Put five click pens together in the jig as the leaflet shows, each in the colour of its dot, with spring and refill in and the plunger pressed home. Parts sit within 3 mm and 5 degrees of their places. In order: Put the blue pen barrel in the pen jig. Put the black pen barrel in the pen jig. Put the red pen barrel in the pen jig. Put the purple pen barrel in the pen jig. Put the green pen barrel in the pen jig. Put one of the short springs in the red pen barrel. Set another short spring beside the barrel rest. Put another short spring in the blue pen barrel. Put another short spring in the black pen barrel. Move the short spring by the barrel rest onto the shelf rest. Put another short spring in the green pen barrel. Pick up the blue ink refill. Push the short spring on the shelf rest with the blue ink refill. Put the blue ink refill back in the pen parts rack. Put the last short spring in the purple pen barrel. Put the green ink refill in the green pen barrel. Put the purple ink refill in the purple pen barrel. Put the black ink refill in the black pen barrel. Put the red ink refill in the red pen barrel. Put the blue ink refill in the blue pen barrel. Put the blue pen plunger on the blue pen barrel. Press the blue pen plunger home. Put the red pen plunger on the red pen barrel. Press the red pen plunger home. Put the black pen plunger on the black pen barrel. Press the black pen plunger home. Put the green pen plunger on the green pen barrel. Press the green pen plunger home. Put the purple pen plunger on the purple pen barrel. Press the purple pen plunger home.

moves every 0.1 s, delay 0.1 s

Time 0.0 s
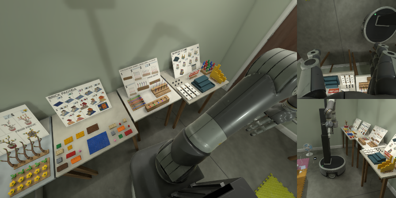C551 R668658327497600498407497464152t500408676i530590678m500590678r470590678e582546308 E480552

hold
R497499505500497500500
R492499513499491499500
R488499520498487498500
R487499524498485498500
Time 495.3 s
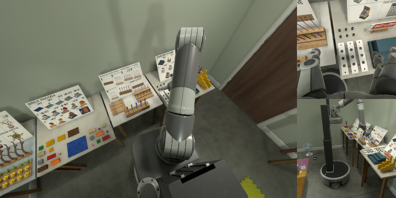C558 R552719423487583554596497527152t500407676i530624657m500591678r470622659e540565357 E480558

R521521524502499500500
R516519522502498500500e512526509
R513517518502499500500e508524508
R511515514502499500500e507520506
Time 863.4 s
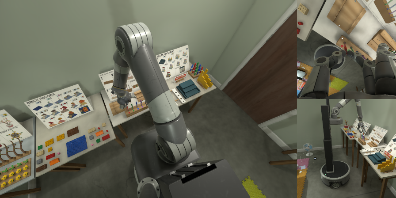C558 R453713372499599513546489588000t500487676i530602674m500511678r470600675e489554340 E480558

Re500501500
R500500500
Rt500506497i500506496m500492497r500498500
hold
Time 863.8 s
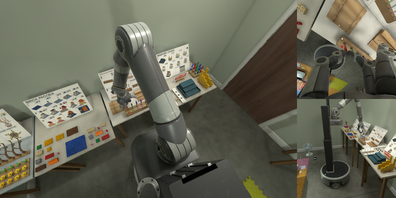C558 R453713372499599514546488588000t500487676i530602674m500511678r470600675e489554340 E480558

Rr500498501
Rr500497501
hold
hold
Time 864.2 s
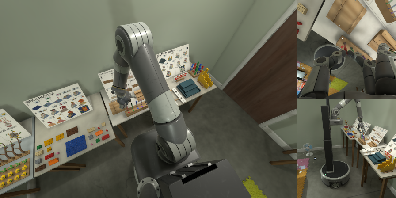C558 R453713372499599514546488588000t500487675i530603673m500511678r470597675e489554340 E480558

hold
Rt500504498i500504498m500494497
Rt500501499i500501499m500498499
Rt500499500i500499500m500501500
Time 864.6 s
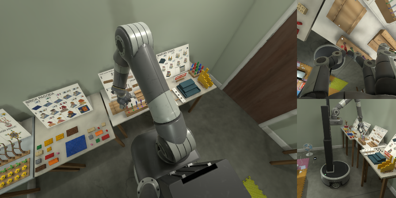C558 R453713372499599514546488588001t500487675i530603673m500511678r470594676e489554340 E480558

Rt500498500i500499501m500502500
Rt500497500i500496502m500503500
Rt500496500m500504500
Ri500504498r500507497
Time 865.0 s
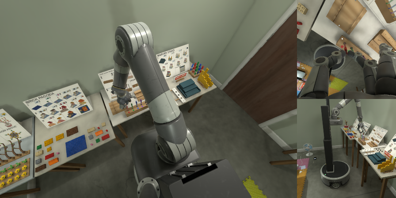C558 R453713372499599514546488588005t500485676i530603673m500513678r470594676e489554340 E480558

Ri500515491r500518490
Ri500519487r500520489
Ri500512491r500519488
Ri500506495r500513490
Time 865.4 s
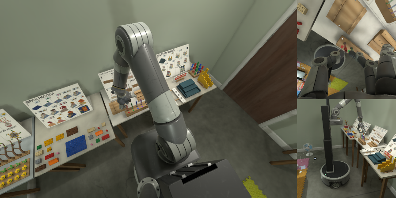C558 R453713372499599514546488588011t500482676i530612668m500516678r470609669e489554340 E480558

Ri500506495r500509493
Ri500507494r500506495
hold
Rr500501499
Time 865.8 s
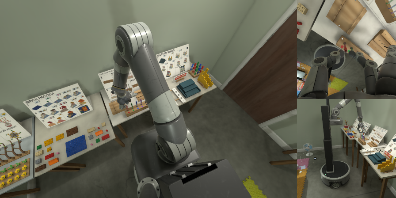C558 R453713372499599514546488588011t500482676i530622660m500516678r470624658e489554340 E480558

hold
hold
Rr500502498
Rt500503500m500496499r500502498
Rt500504500m500494499
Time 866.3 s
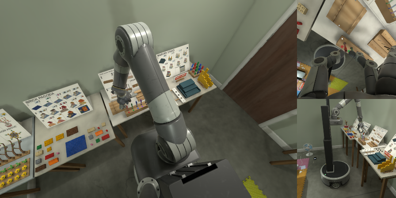C558 R453713372499599514546488588011t500482676i530624657m500516678r470623659e489554340 E480558

Rt500504500m500495500
Rt500504500m500496500
Rt500504500m500496500
Rt500504500m500495500
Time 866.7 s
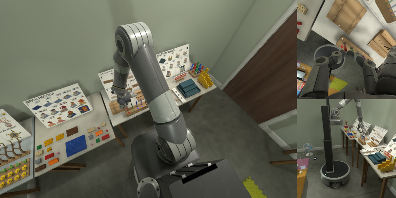C558 R453713372499599514546488588001t500486676i530624657m500511678r470622659e489554340 E480558

Rt500504500
Rt500505498i500499501m500491496r500501499
Rt500515493i500496503m500478488r500498501
Rt500523488i500493506m500466479r500495504
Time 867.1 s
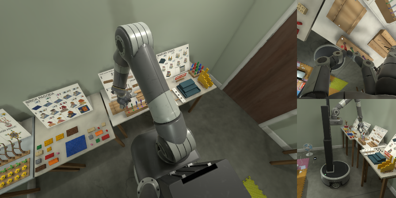C558 R453713372499599514546488588000t500489676i530624658m500507678r470621660e489554340 E480558

Rt500525486i500492506m500463476r500493506
Rt500524487i500492506m500464477r500494504
R500504500i500492506r500495503e500504501
R500510500i500492505r500496503e500510501
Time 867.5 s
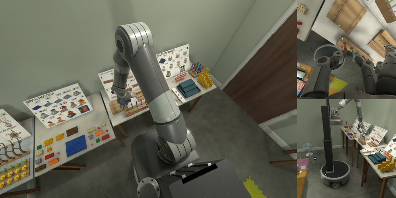C558 R453713372499599514546488588000t500491675i530614665m500506677r470612668e489554340 E480558

R500514500i500492505r500492505e500513500
R500511500i500492505r500493504e500511499
Rt500520490i500492505m500468482r500498501e499507501
Rt500518491i500493504m500470482r500499500
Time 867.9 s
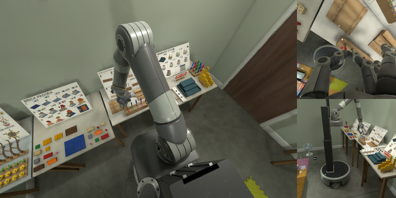C557 R452711373498599514546488588000t500493674i530605671m500506677r470604673e489553340 E480558

Ri500496502m500469482r500498501
Rt500519490m500468481
Ri500498501m500467480r500496502
Rt500520489i500498501m500466479
Rt500521489i500497501m500465478r500497501
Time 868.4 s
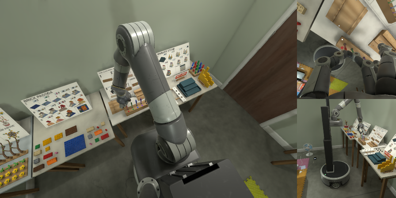C557 R452711373498599514546488588000t500493674i530599674m500506677r470601674e489553340 E480558

Rt500521488m500464477r500497501
Ri500497501r500496502
Rr500496502
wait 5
R501507499
R501502499e496499502
R501496500e496493502
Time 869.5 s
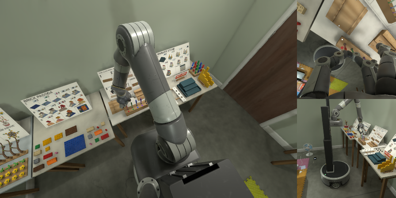C557 R452711373499599514546488588000t500493674i530595676m500506677r470595676e489553340 E480558

R500491501t500519490m500467480e497489502
R500491500t500516492m500472484r500501499e498490501
Rt500511495i500499501m500479490r500499500e499496500
Rt500512494m500477488
